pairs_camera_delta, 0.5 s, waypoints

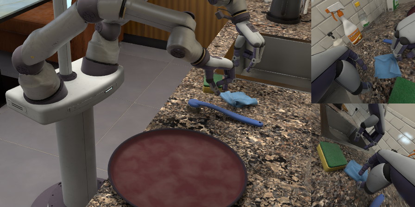R 219 -47 1343, 23 84 50, 88 -40 27, 1, tips 17 34 137, 24 68 138, 5 36 98, -11 30 88. L 311 -133 1421, -14 90 42, -73 -38 57, 17, tips 17 -22 137, 25 -74 138, 6 -37 99, -11 -31 88. Camera 694, 4 -86 -51

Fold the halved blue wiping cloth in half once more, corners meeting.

R: position x=-6 y=+2 z=-5 rotation rx=+0.4 ry=+5.8 rz=+4.1 grip=+1 thumb thumb_x=+0 thumb_y=+0 thumb_z=+0 index index_x=+0 index_y=+0 index_z=+0 middle middle_x=+0 middle_y=+0 middle_z=+0 ring ring_x=+0 ring_y=+0 ring_z=+0 | L: position x=-2 y=+55 z=-18 rotation rx=-0.5 ry=+2.6 rz=+1.2 grip=-4 thumb thumb_x=-1 thumb_y=-5 thumb_z=+0 index index_x=+0 index_y=-1 index_z=+0 middle middle_x=+0 middle_y=+1 middle_z=+0 ring ring_x=+0 ring_y=+0 ring_z=+1
